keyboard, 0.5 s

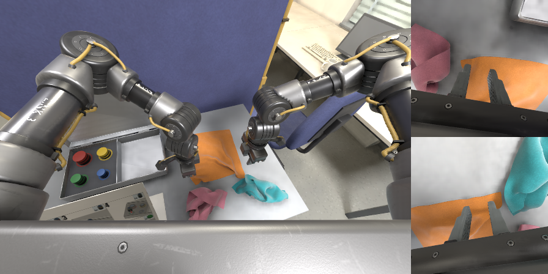R 175 582 285, 0 100 0, 23 0 -97, 30. L -67 590 236, 0 100 0, -23 0 97, 31. Base. Head 0 56. Camera 670, 0 83 56, 100 0 0

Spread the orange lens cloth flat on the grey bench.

R> a12 f47 s24 e1 L> d24 f41 s8 e1
